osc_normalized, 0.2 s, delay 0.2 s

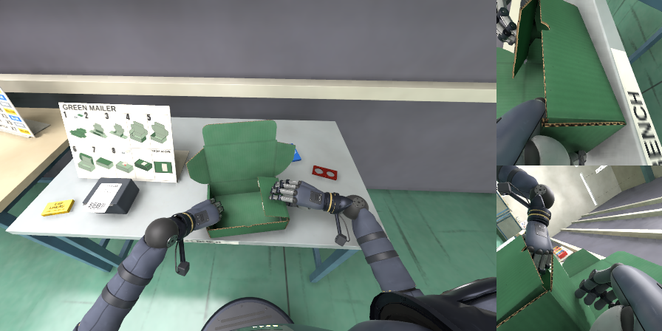R 436 -175 81, 50 62 -60, 4 68 74, 61, tips 14 9 124, 21 85 125, 4 84 125, -13 85 122, -28 87 109. L 451 71 18, 56 10 -83, -20 98 -1, 4, tips 11 -48 122, 20 -65 123, 4 -70 124, -13 -73 121, -27 -74 109. Base. Head -10 48. Camera 125 -14 623, 66 -12 -74, -17 -98 0

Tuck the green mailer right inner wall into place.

[0.001, 0.005, -0.013, -0.030, 0.004, -0.001, -0.25, 0.002, 0.006, 0.005, 0.000, 0.000, 0.000, 0.000, 0.000, 0.000, 0.000, 0.000, 0.000, 0.000, 0.000, 0.000, 0.000, 0.000, 0.000, 0.000, 0.000, 0.000, 1.00, 0.000, 0.000, 0.000, 0.000, 0.000, 0.000, 0.000, 0.000, 0.000, 0.000, 0.000, 0.000, 0.000, 0.000, 0.000, 0.000, 0.000, 0.000, 0.000, 0.000]
